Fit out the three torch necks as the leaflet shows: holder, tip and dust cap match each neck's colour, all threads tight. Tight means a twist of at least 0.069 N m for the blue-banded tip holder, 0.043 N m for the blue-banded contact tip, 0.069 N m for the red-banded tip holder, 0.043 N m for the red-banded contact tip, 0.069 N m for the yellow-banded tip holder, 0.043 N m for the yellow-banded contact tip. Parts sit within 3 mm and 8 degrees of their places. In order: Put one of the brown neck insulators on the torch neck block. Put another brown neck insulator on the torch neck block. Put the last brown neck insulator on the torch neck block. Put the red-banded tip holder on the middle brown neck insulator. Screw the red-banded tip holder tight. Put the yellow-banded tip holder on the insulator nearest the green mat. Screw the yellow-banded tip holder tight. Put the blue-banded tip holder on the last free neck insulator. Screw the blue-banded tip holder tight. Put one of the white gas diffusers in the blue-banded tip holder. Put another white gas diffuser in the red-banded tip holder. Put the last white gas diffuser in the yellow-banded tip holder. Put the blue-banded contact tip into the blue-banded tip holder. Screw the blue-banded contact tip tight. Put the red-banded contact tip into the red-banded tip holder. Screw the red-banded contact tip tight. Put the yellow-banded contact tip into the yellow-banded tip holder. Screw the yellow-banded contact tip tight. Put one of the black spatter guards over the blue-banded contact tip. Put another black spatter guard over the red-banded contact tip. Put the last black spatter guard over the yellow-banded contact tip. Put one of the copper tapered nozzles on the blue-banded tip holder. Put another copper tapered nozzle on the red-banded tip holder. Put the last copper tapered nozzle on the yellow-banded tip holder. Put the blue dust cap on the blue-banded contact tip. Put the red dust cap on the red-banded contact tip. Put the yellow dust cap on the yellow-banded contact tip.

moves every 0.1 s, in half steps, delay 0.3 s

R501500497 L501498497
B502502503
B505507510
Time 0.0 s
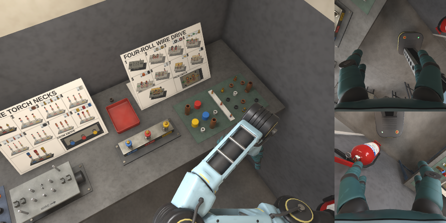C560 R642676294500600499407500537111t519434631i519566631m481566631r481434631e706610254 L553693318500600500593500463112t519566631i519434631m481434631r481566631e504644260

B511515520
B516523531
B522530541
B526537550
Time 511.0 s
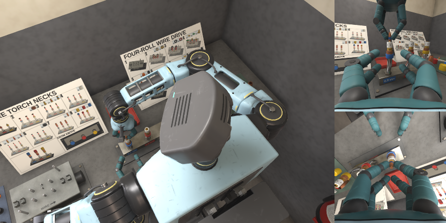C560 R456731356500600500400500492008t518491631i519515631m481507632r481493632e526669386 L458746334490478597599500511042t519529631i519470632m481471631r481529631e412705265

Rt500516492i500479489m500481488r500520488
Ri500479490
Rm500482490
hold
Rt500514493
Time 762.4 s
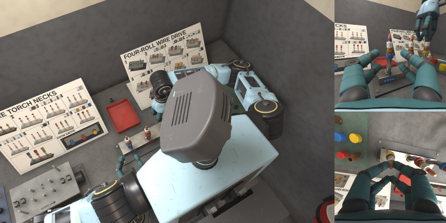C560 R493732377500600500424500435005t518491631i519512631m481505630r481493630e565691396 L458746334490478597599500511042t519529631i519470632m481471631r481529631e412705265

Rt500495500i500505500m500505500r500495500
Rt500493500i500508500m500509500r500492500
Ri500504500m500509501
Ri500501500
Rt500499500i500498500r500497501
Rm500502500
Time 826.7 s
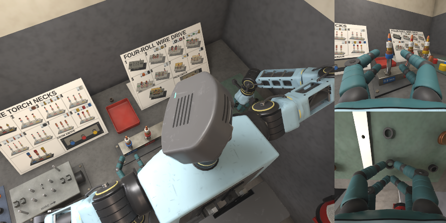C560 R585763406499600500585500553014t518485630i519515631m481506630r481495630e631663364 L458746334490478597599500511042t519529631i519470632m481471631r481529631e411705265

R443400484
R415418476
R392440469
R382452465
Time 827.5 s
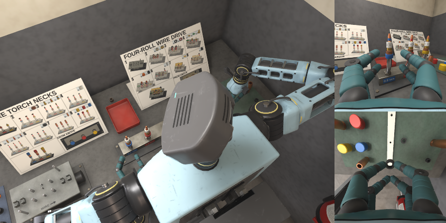C560 R565739401500600501585500553014t518485630i519515631m481506630r481495630e629664367 L458746334490478597599500511042t519529631i519470632m481471631r481529631e412705265

R382460451
R384460446e407532582
R389458442
R391456441
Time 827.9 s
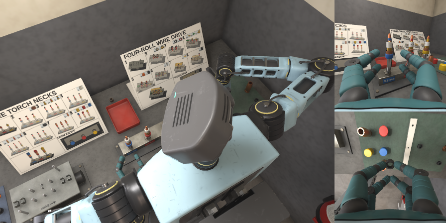C560 R543732395500600500584500554014t518485630i519515631m481506630r481495630e618671381 L458746334490478597599500511042t519529631i519470632m481471631r481529631e412705265

R392456438500498500500
R392458438
R391462436
R389466435499498503500
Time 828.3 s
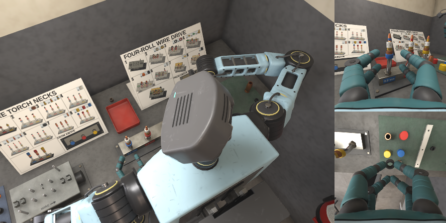C560 R525725386500600500584500554014t518485630i519515631m481506630r481495630e601675393 L458746334489478597599500511042t519529631i519470632m481471631r481529631e412705265

R386476434
R384486431
R387496427
R389502427500498500500
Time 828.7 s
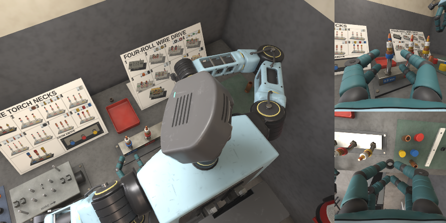C560 R509720377500600500584500555014t518485630i519515631m481506630r481495630e578677400 L458746334489478597599500511042t519529631i519470632m481471631r481529631e412705265

R388502429
R388502429501498502500
R387502432
R389502431
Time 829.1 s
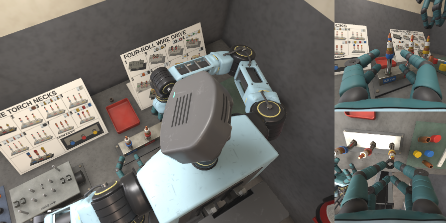C560 R488719365501600500583499556014t518485630i519515631m481506630r481495630e555678399 L458746334489478597599500511042t519529631i519470632m481471631r481529631e412705265

R396504437
R404506442
R423514453
R443520464
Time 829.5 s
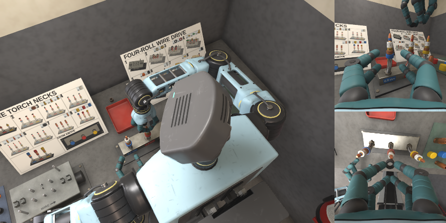C560 R472719355501600500583499556014t518485630i519515631m481506630r481495630e535676391 L458746334489478597599500511042t519529631i519470632m481471631r481529631e412705265

R464524479
R483524490
R497518497
hold
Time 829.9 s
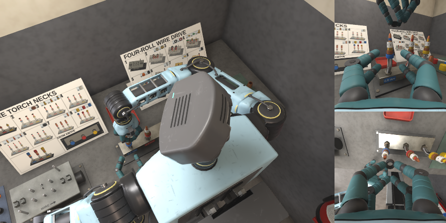C560 R459722347501600500583499556014t518485630i519515631m481506630r481495630e525676384 L458746334489478597599500511042t519529631i519470632m481471631r481529631e412705265

hold
hold
hold
hold
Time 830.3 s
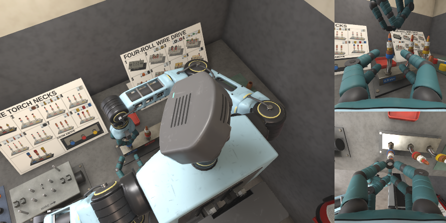C560 R458724347500600500583500556014t518485630i519515631m481506630r481495630e525677383 L458746334490478597599500511042t519529631i519470632m481471631r481529631e412705265

hold
R504500500
hold
R504498500
R504498500
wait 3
R503502501
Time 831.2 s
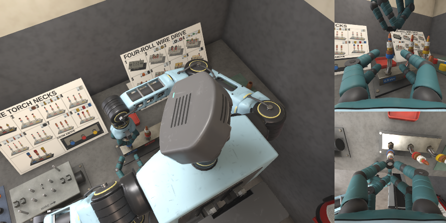C560 R458724347500600500583500556014t518485630i519515631m481506630r481495630e525677384 L458746334490478597599500511042t519529631i519470632m481471631r481529631e412705265

R503506501
R502510504
R503514503
R503514503
R503512501
hold
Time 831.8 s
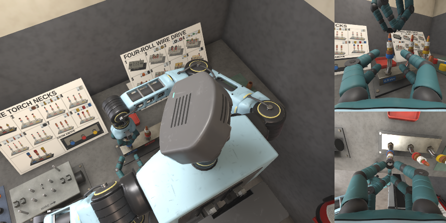C560 R458726347500600500583500556014t518485630i519515631m481506630r481495630e525678384 L458746334490478597599500511042t519529631i519470632m481471631r481529631e412705265

hold
hold
R504500498
hold
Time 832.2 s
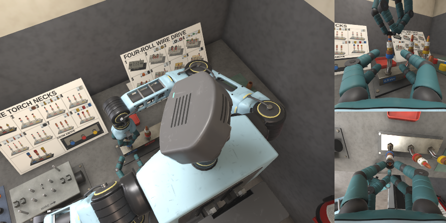C560 R458728348500600500583500556014t518485630i519515631m481506630r481495630e525678384 L458746334490478597599500511042t519529631i519470632m481471631r481529631e412705265

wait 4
R504498498
hold
hold
R504500498
R504502498
R504504498
R504504498
R504504498
R504506498
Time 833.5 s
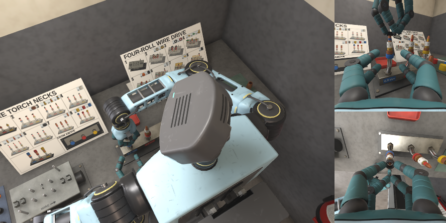C560 R458728347500600500583500556014t518485630i519515631m481506630r481495630e525679384 L458746334490478597599500511042t519529631i519470632m481471631r481529631e412705265

R502506499
R502506499
R502506499
R504506498
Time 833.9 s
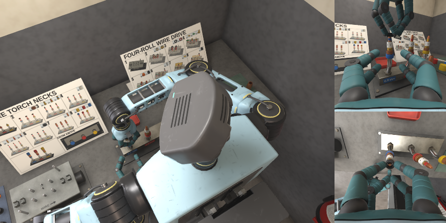C560 R458729347500600500583500556014t518485630i519515631m481506630r481495630e526679384 L458746334490478597599500511042t519529631i519470632m481471631r481529631e412705265

R504506500
R504506500
R504506500
R502506499
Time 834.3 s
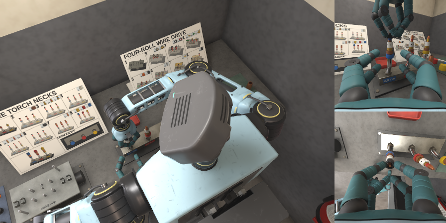C560 R458730347500600500583500556014t518485630i519515631m481506630r481495630e526679384 L458746334490478597599500511042t519529631i519470632m481471631r481529631e412705265

R502506499
R502506499
R502508499
hold
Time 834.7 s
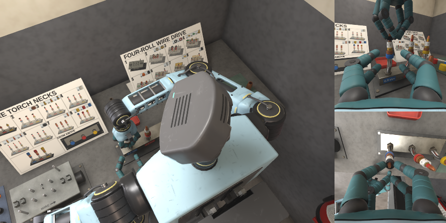C560 R458731347500600500583500556014t518485630i519515631m481506630r481495630e526680384 L458746334490478597599500511042t519529631i519470632m481471631r481529631e412705265

R502506499
hold
hold
R502498499
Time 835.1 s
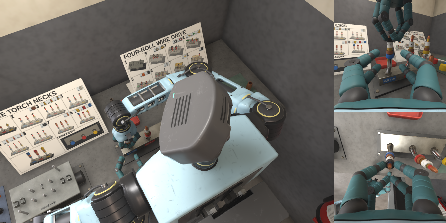C560 R458732347500600500583500556014t518485630i519515631m481506630r481495630e526680384 L458746334490478597599500511042t519529631i519470632m481471631r481529631e412705265

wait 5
R504500500t500504499i500492497m500493497r500507497
Rt500501500i500499500m500499500r500501500
Rt500498500i500502500m500502500r500498500
Rt500496500i500504500m500504500r500496500
Rt500491500i500509500m500513500r500487500
Rt500490500i500509500m500514500r500485500
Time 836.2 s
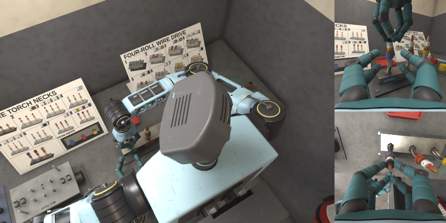C560 R458732347500600500583500556015t518484631i519516631m481507631r481494631e526680384 L458746334490478597599500511042t519529631i519470632m481471631r481529631e412705265

Rt500496500i500504500m500512500
Rt500501500m500507500
hold
hold
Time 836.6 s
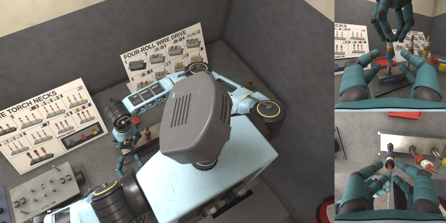C560 R458732347500600500583500556032t518475631i519523631m481518631r481482631e526680384 L458746334490478597599500511042t519529631i519470632m481471631r481529631e412705265

Rr500499500
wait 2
R504492498
R502482499
R502466499
R505450502
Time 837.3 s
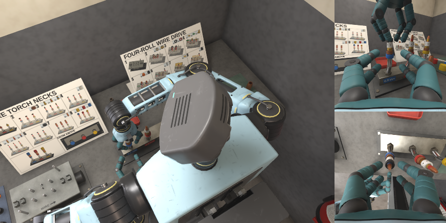C560 R458732347500600500583500556030t518477631i519523631m481523631r481477631e526680384 L458746334490478597599500511042t519529631i519470632m481471631r481529631e412705265

R519438509
R538432522
R566448541
R590468556
